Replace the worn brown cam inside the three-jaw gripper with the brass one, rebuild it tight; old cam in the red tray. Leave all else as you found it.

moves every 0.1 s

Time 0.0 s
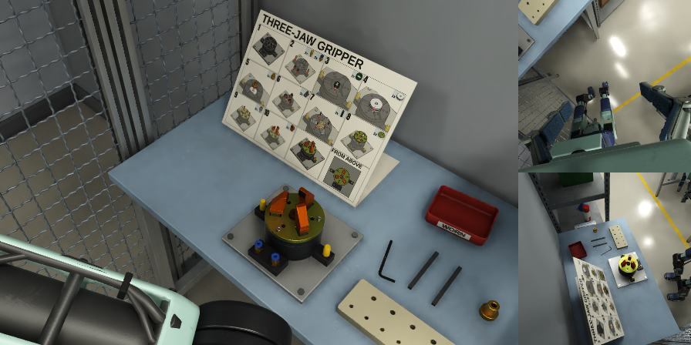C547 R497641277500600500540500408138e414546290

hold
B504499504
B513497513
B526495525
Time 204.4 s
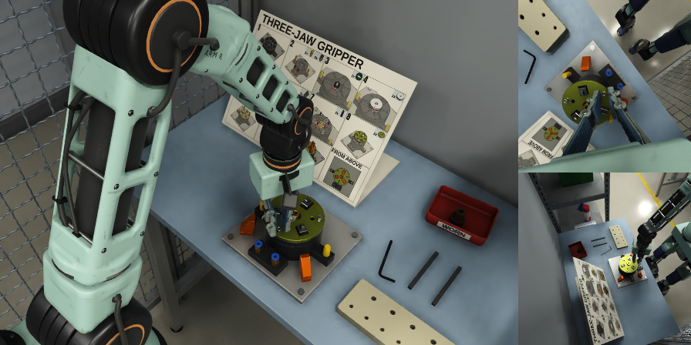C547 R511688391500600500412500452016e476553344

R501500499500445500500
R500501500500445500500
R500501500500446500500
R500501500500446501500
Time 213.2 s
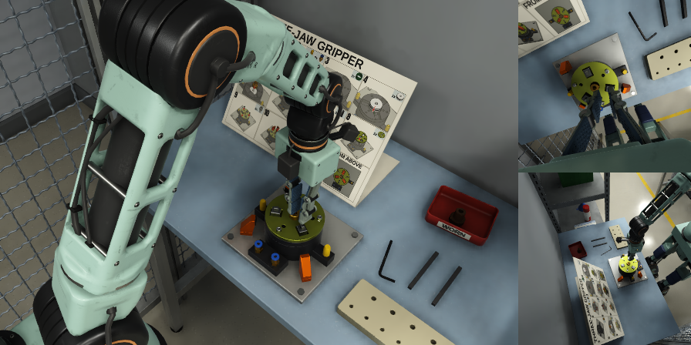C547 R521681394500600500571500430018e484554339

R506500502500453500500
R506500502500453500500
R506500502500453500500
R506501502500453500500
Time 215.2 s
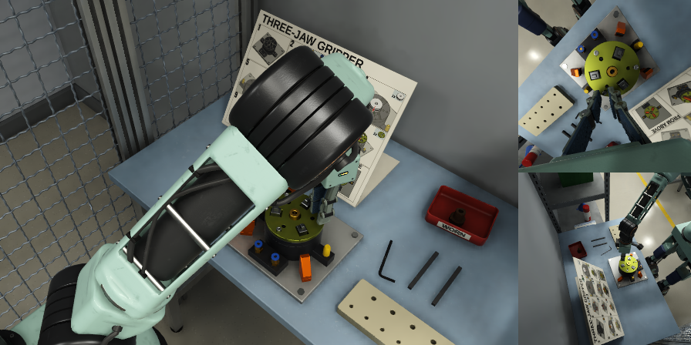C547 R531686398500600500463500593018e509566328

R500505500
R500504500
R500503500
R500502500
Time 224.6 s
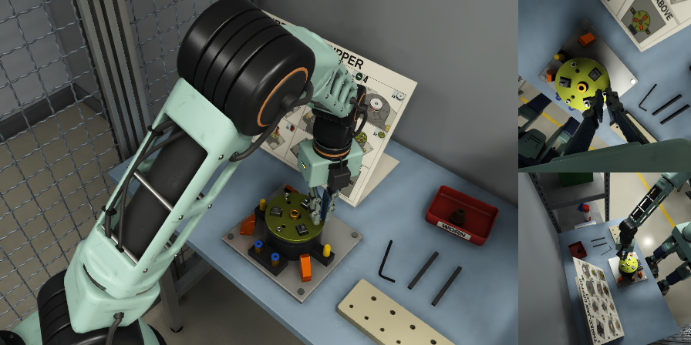C547 R531688398500600500597500523008e498561339

R500502501500555500500
R500501501500556500500
R500501501500556500500e492499510
R500501502499555500500
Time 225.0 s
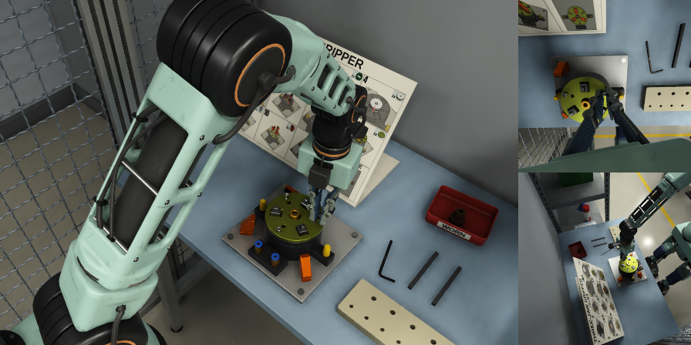C547 R531688398500600500582500443008e494560344

R501501502500556500500
R501501501500556499500
R501501501500555499500
R501501501500555500500
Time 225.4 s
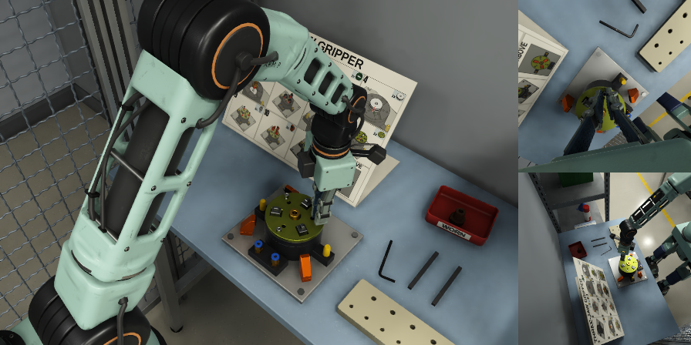C547 R531688398500600500513500401008e489559348

R501501501500555500500
R501502500500555499500
R501502500500556499500
R501502500500556500500
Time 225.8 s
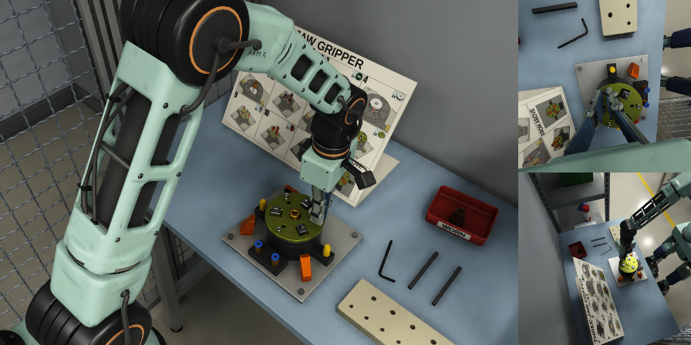C547 R531688398500600500435500424008e484559353

R501502500499556500500
R500502500499556500500
R500502500499555500500e492502509
R500502500500555500500
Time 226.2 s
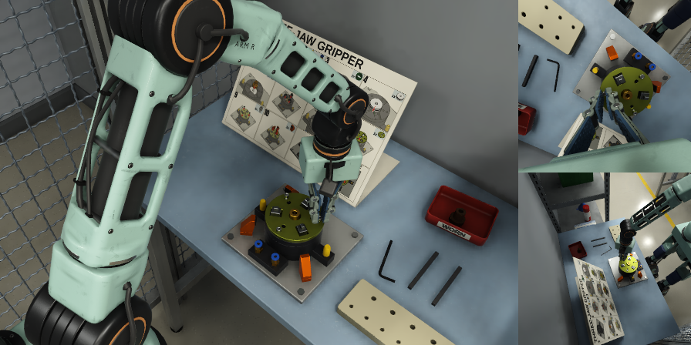C547 R531688398499600500400499497008e480560357

R500501500500550499500
R500501500499530499500
R500501500499510500500
hold
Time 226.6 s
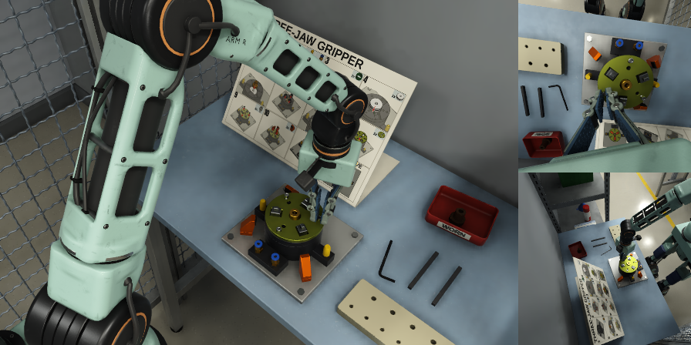C547 R531688398500600500406500534008e477561360

hold
R500501500500499500508
hold
hold
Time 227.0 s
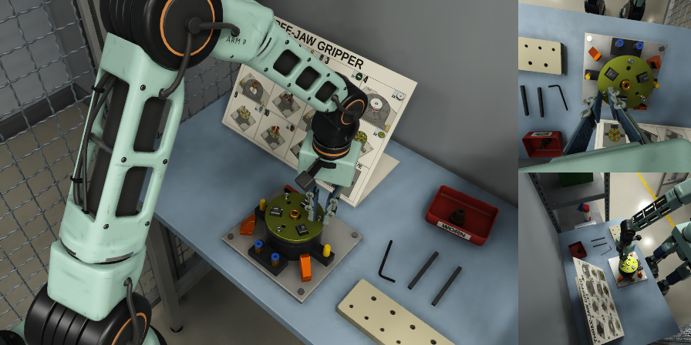C547 R531688398500600500406500534016e477561360

hold
R500500499500495500500
R500500499500475500500
R500500500500454500500
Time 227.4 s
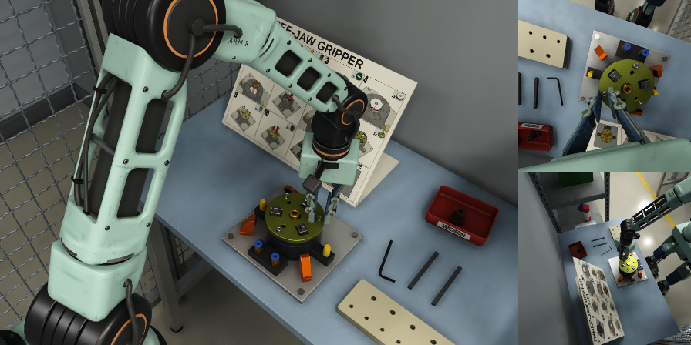C547 R531688398500600500400500509016e478560359

R500500500500445500500
R500500500500445500500
R500500500500444501500
R501500500500444501500
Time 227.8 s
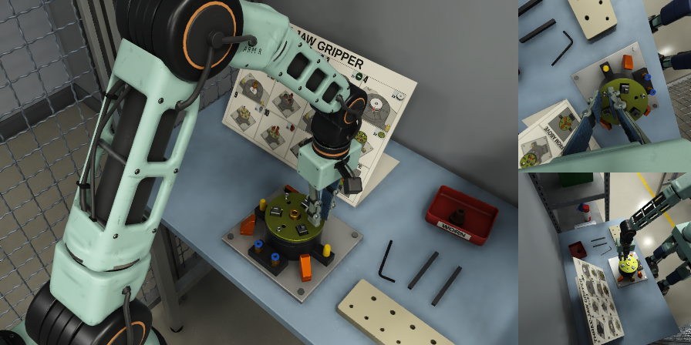C547 R531688398500600499427499432016e482560355

R501500500501445500500
R500500500501445500500
R499500500500444500500
R500500501500445500500
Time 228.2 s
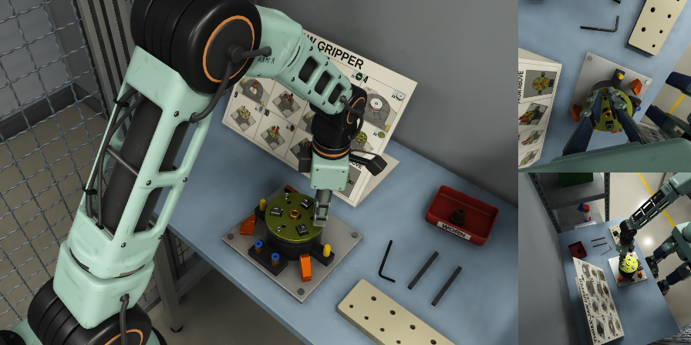C547 R531688398500600500502500400016e487559350

R500500500500445500500
R501500500500445500500e514502488
R500501500500445501500
R500501500500445501500
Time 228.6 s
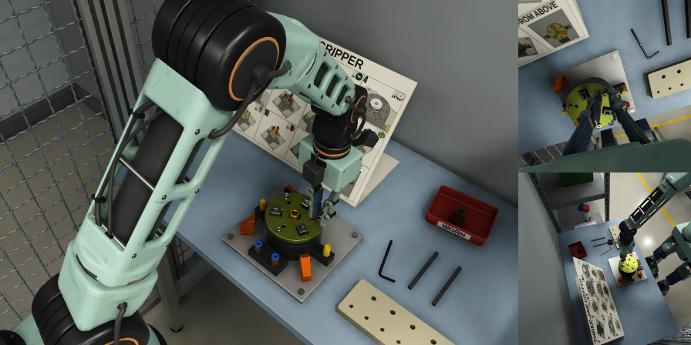C547 R532688398500600500575500434016e492560345

R499500500500444500500
R499500499500444500500
R500500499500445500500
R500500500500445500500
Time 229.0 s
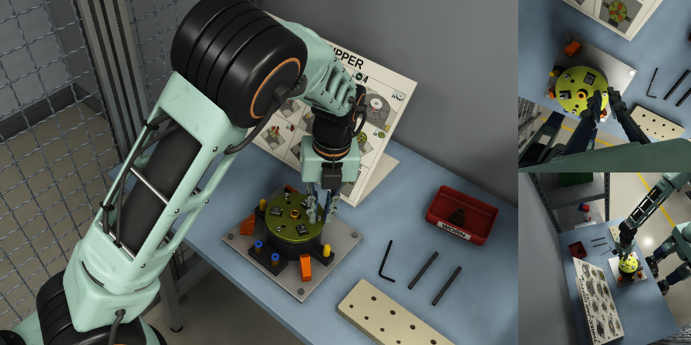C547 R531688398500600500599500512016e497561341

R500500500500444500500
R500500500500445500500
R500500500500445500500
R500500500500445501500
